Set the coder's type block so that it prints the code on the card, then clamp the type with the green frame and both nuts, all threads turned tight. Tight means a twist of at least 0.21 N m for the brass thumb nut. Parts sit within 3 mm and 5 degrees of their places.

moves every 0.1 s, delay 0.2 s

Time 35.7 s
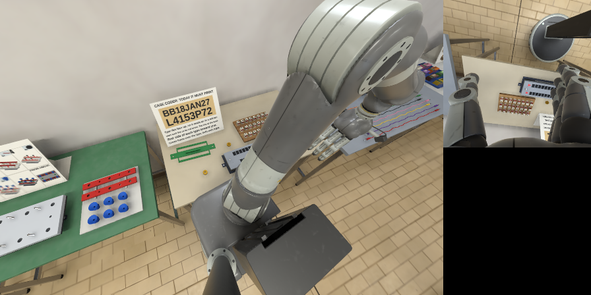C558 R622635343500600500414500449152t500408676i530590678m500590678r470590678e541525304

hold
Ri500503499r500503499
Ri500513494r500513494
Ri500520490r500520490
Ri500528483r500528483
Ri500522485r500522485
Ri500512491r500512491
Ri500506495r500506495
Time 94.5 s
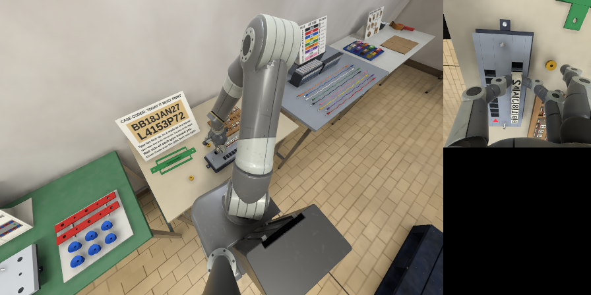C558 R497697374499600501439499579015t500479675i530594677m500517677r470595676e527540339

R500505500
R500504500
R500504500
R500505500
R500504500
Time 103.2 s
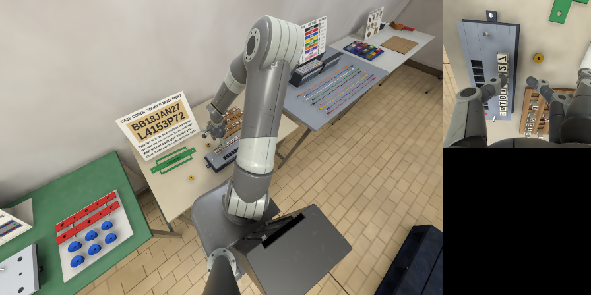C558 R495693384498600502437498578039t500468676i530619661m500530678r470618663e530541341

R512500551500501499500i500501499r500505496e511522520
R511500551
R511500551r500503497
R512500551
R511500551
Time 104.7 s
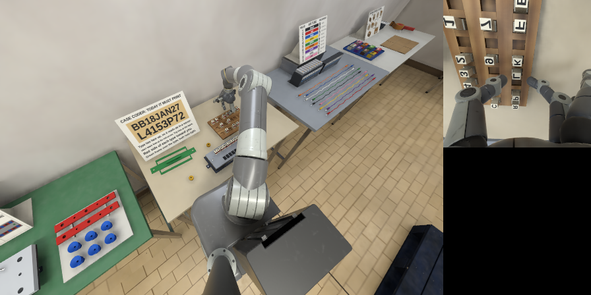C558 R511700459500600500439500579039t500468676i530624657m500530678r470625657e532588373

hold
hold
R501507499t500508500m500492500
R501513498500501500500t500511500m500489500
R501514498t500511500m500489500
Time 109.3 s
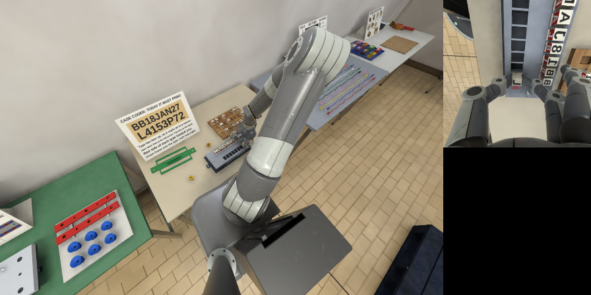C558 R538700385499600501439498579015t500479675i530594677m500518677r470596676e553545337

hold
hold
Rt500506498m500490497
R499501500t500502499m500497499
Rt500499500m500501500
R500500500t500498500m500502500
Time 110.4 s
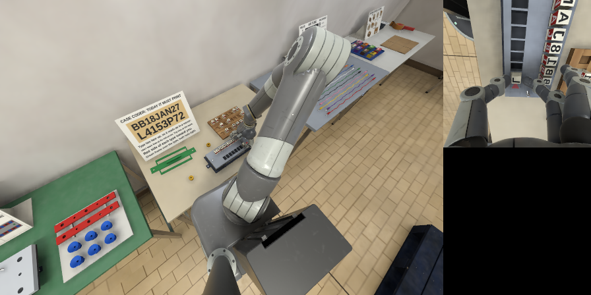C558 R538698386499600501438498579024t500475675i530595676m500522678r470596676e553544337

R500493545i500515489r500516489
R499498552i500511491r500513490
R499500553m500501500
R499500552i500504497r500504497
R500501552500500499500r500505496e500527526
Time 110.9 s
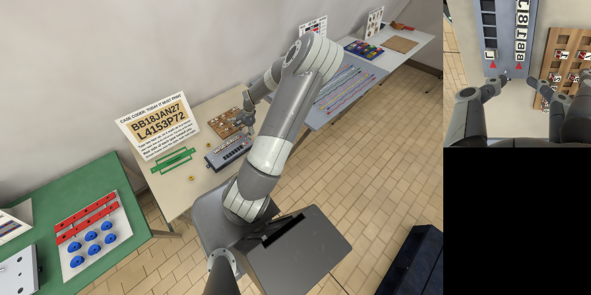C558 R537693407499600501439498579039t500467675i530621659m500530678r470622660e554548341

R500503552i500501499r500504496
R499507550
R499513539r500501499
R500517526r500504497
R501514513
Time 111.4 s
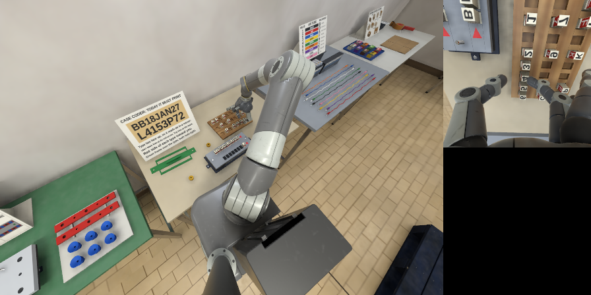C558 R537695435499600500439500579040t500467675i530624657m500531678r470622660e553565356

R500509503r500502498
R500505499
hold
hold
R500499500
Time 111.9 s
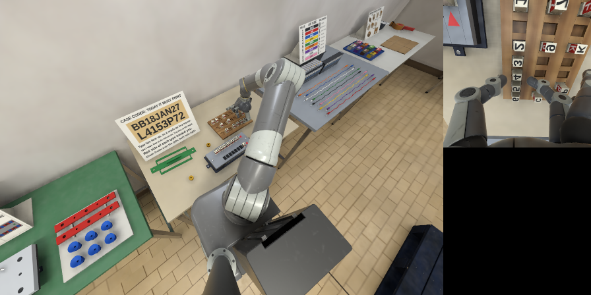C558 R537701440499600500439499579040t500467675i530625657m500531678r470625656e552573362

hold
hold
R500507500t500507500m500492500
R500513500500501500500t500511500m500488500
R500513500t500511500m500488500
R500510500t500511500m500490500
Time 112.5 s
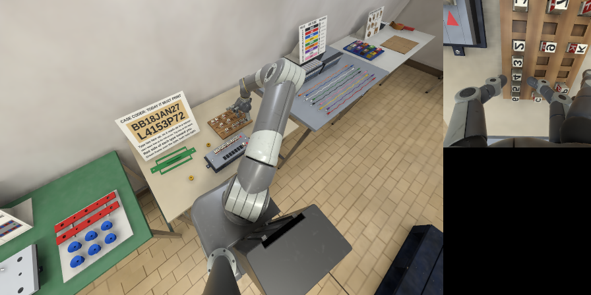C558 R537701440500600501439499579040t500467675i530625657m500530678r470625656e552573362

Rt500502500i500499501m500496499r500499501
R500501500t500504499i500495505m500492497r500494505
Rt500507497i500493506m500486494r500493506
R500499500t500508497i500493506r500493506
R500494500t500509497i500492506m500486495r500492506
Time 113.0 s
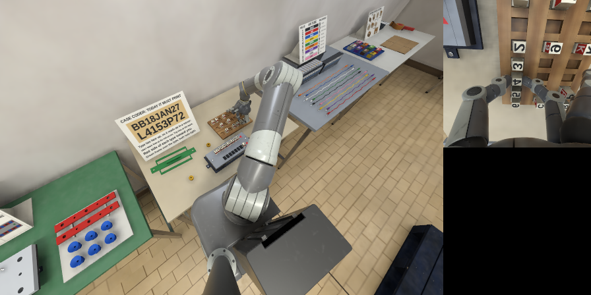C558 R537706440500600501439499579017t500478676i530624658m500518678r470624658e551576364

R500488499i500492506r500492506
R500478499i500492506r500492506
R499469497i500492505r500492505
R499467484i500492505r500492505e504472481
R498472467i500494504r500493504
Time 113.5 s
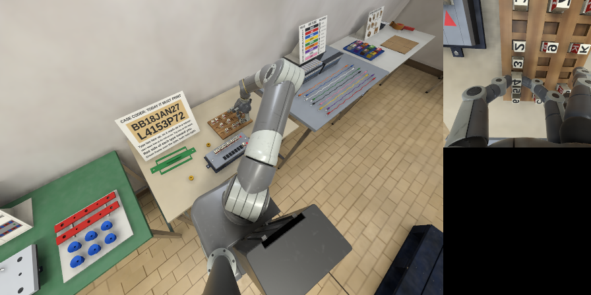C558 R537703440500600501439499579015t500479675i530613667m500517677r470613666e551572362

R497483456i500493504r500493504
R496493450
R496499449i500498501r500495502
R496500448i500498501
R496500448r500497501
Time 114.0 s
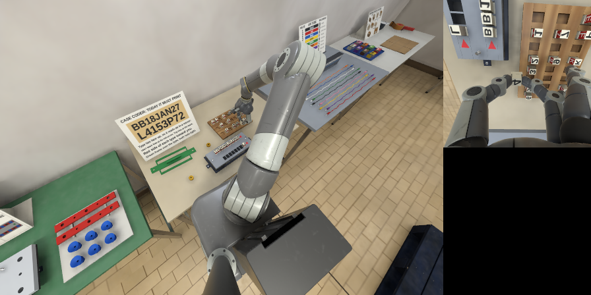C558 R536689422500600502439499579015t500479675i530601674m500517678r470601674e553555348

R497500448r500496501
R497501449
R497503452e498485480
R497511465499499500500
R499519479
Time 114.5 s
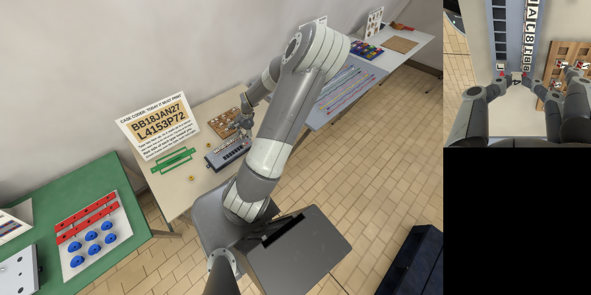C558 R534689393500600502439498579015t500479675i530599675m500517678r470595676e550541334

R499517491
R499510498
R500504499
hold
hold
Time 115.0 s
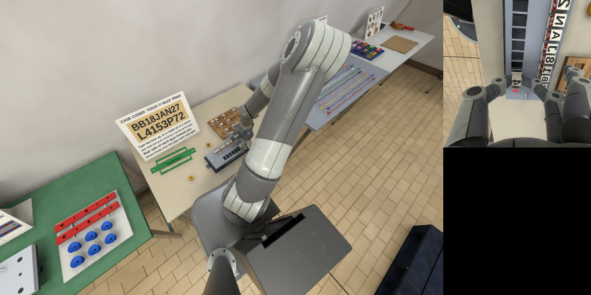C558 R533696382500600501439499579015t500479675i530599675m500517678r470594676e549541335

R500500501
R500501501
R500503501500501500500
R500505501
R500505500
R500504500
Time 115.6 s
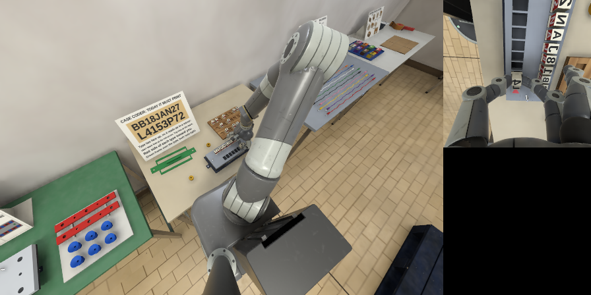C558 R534697382500600501439499579015t500479675i530599675m500517678r470594676e550542336

R500504500
R500505500
R500504500
R500502500
hold
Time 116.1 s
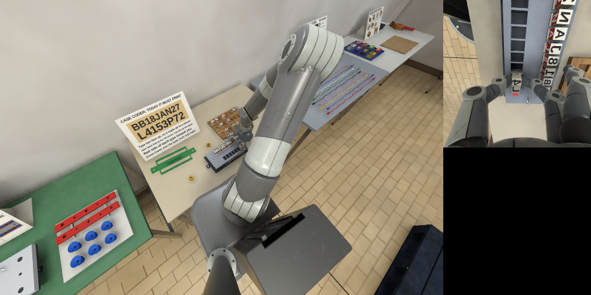C558 R534700382500600501439499579015t500479675i530599675m500517678r470594676e549544338

hold
R500500500t500507498i500499500m500490497
R500501500t500502499m500497499
Rt500499500i500501500m500501500
R500499500t500498500i500501500m500502500
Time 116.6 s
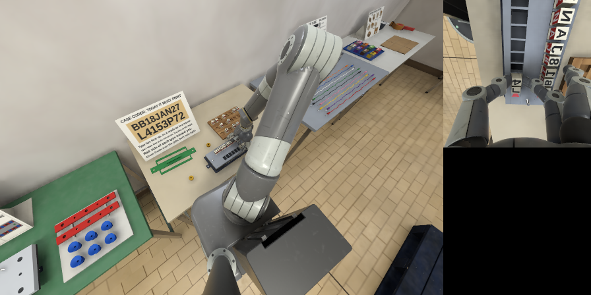C558 R534701382500600501439499579015t500479675i530598675m500517678r470594676e549544338

R500496500t500496500m500503500
R499492501t500495500m500504500
R496486505t500490500i500512493m500510500r500513493
R493481512t500492500i500514491r500522488
R484485526i500513491m500507500
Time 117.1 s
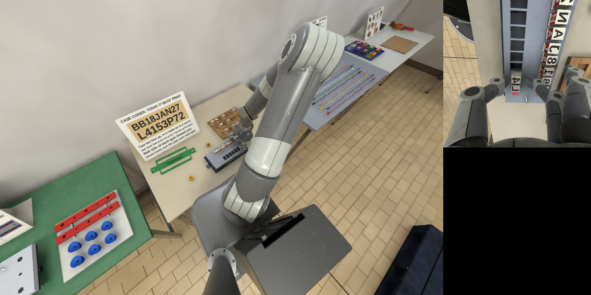C558 R533698383500600501439499580024t500474676i530600675m500522678r470594676e549543337

R476493539i500510492r500513492
R472499545i500512490r500511492
R471501546i500510492r500509493e492520526
R472503545500499500500
R474507542r500502498
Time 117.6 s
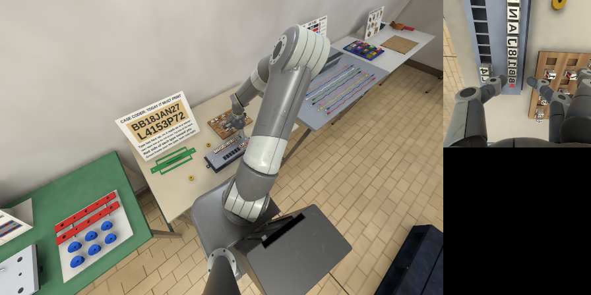C558 R523693398500600500439499579039t500468676i530618663m500530678r470618662e545545342

R479513534i500501499
R486516523
R494514511r500503497
R499509503
R500504500
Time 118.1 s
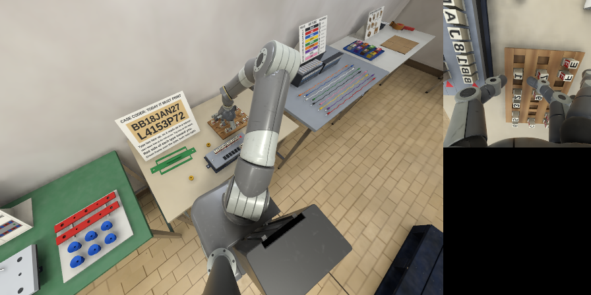C558 R510699419500600499439500579040t500467676i530624657m500530678r470622659e540558356

R500501500
hold
hold
R500507500500499500500t500508500m500491500r500502498
R500513500500498500500t500511500m500488500
R500513500t500511500m500488500
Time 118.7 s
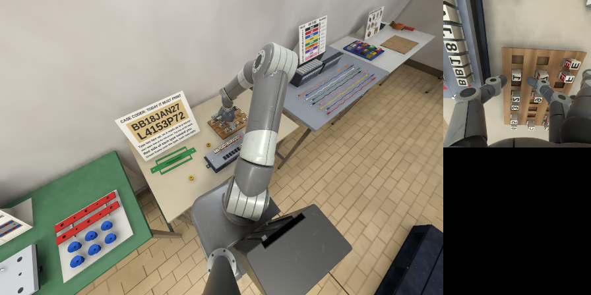C558 R510701419500600500439500579040t500467676i530624657m500530678r470622659e539560358

R500509500t500511500m500494500r500503497
R500505500t500505500m500494500
Rt500500499m500496499
Rt500502498i500496503m500489496r500501499
R500499500t500507497i500493506m500485493r500497502
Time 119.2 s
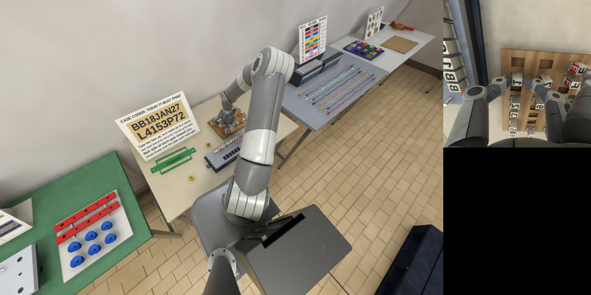C558 R510706420500600500437500578017t500479676i530624657m500520679r470621660e539564360

R500494500t500509497i500492506m500485494r500493505
R500488500t500510497i500492506r500493505
R500478499i500492506r500496503
R502469497i500492505r500499501
R507468485i500492505
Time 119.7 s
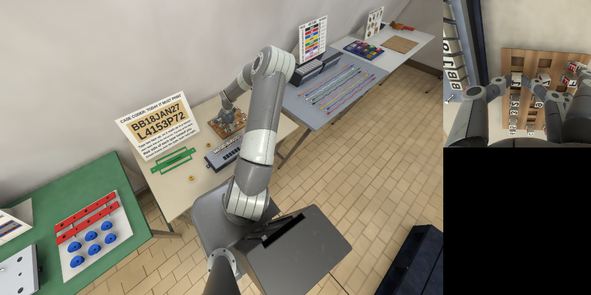C558 R510704419500600500437500578015t500478675i530616663m500517678r470610669e539562359

R512472472i500492505r500501499e511472472
R517482461500501500500i500492504
R520493456i500492504
R521499454i500493504r500497502
R521500454r500495503
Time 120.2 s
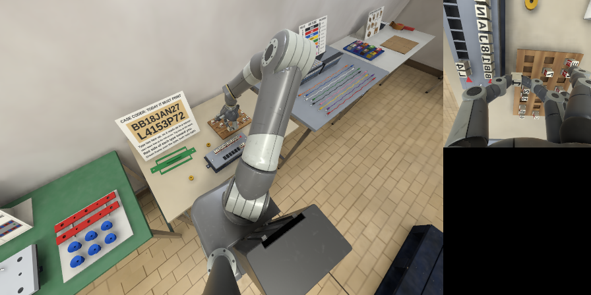C558 R515689408500600501438499578015t500479675i530604671m500517678r470608670e542548346

R521501454499501500500i500495503
R520504457
R514512469
R508519482r500498501
R503517493
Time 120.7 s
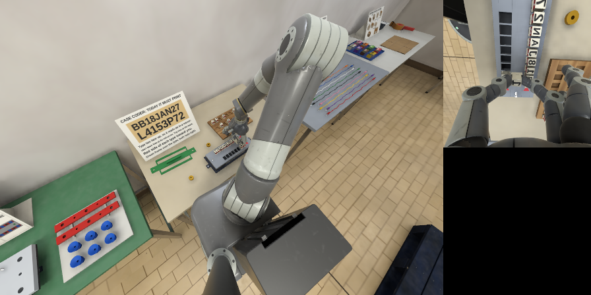C558 R527690383500600501438499579015t500479675i530596676m500517678r470603673e545538332

R501509498
R500504499
Rr500498501
hold
hold
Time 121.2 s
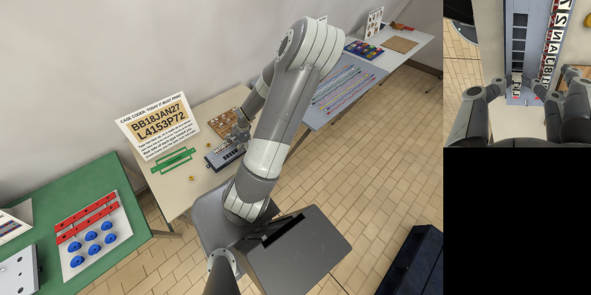C558 R529696378500600501438499579015t500479675i530595676m500517678r470602674e546540335

hold
R499501500
R499503500
R499504500
R500505500
R500505500
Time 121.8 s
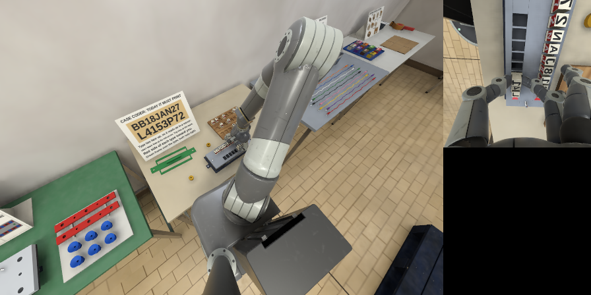C558 R529697378500600501438499579015t500479675i530595676m500517678r470600674e546540335

R500505500
R500504500
R500503500
R500502500
hold
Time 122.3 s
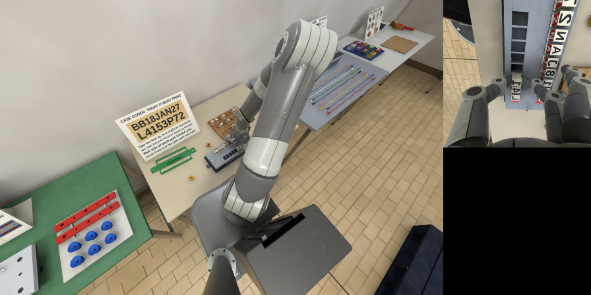C558 R529700378500600501438499579015t500479675i530595676m500517678r470600674e545542338

hold
R500500500t500507498m500489496r500499500
R500501500t500502499m500496499
Rt500499500m500501500r500501500
R500499500t500498500m500502500r500501500
R500496500t500497500m500503500
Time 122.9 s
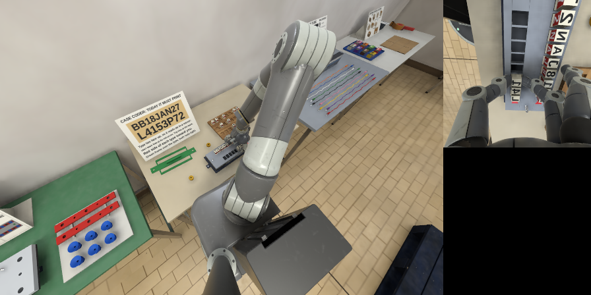C558 R529701378500600501438499579015t500479676i530595676m500517678r470599675e545542338

R500492501t500496500m500504500e506497493
R501486506t500490500i500514492m500511500r500512493e509495490
R504481514t500492500i500517491r500513491e508495490
R507486531i500517490r500512492e509503500
R510493546i500515490r500513490
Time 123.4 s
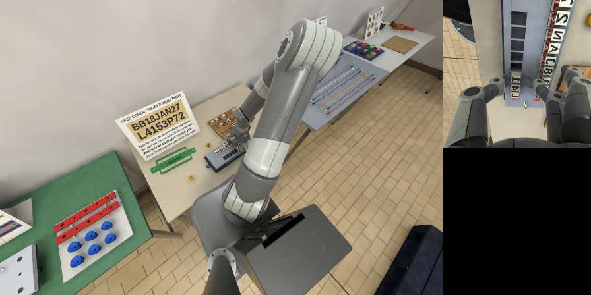C558 R529697380500600501438499579027t500473676i530597675m500523678r470603673e547541336

R512498553i500513490r500514489
R512500553i500510492
R511500551r500505496
R511500552r500503497
R512500552i500502499
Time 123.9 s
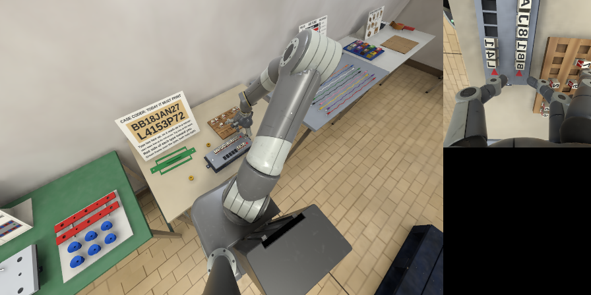C558 R534693400499600500438500579039t500468676i530620661m500530678r470620661e552548342

R513501552
R512503552
R511507549
R509513539i500501499
R506517527
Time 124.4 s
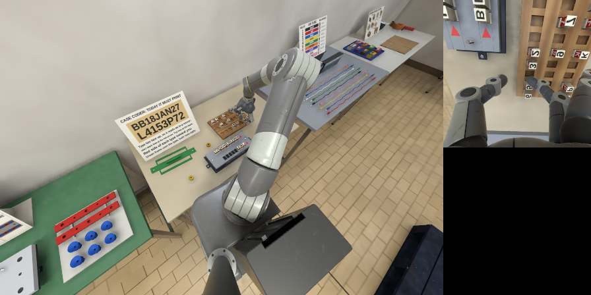C558 R540693433499600500438500579040t500468676i530624658m500530678r470624657e554564356

R503515513
R501510504
hold
hold
hold
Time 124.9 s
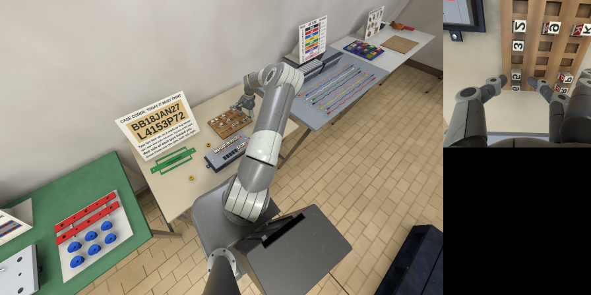C558 R543700445499600500438500579040t500468676i530623658m500530678r470624657e553577364

R500507499t500508500m500491500e505505501
R500514498t500512500m500487500e505509503
R501514499t500512500m500487499
R500509500t500510500m500494499
R499504500t500505500m500495500
